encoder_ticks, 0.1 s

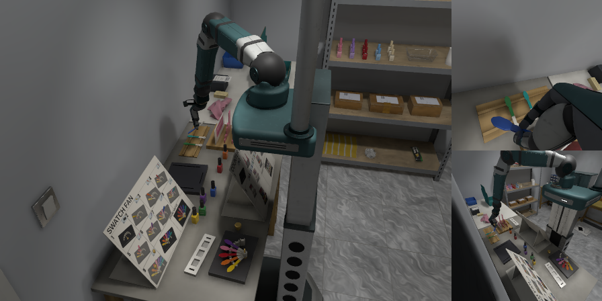R joints 46 75 87 -3 13, 450 -372 172, -9 28 -96, 53 -80 -28, 0, tips 15 38 124, 16 57 125, 6 45 62. Torso joints 993. Base. Camera -74 1110 1193, 20 -77 -60, -97 -23 -3
2571,2902,3035,2017,2191,0,15,38,124,16,57,125,6,45,62,993,0,0,2048

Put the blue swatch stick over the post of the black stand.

2522,2874,3133,1987,2128,0,16,51,119,18,44,120,6,45,62,993,0,0,2048
